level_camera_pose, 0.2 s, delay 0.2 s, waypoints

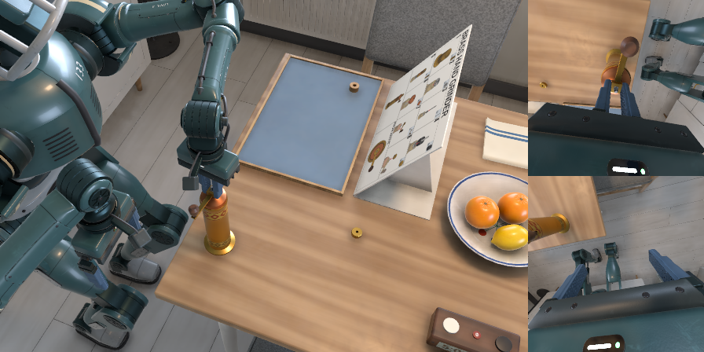R -258 823 432, 0 100 0, -33 0 -94, 110. L -107 875 606, 0 100 0, -88 0 48, 17. Base. Camera 1843, 0 81 59, 100 0 0
R436706358500600500467500406110 L473719401500600500412500548017 B500500500

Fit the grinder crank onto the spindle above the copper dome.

L473719402500600500412500548029 B500501500
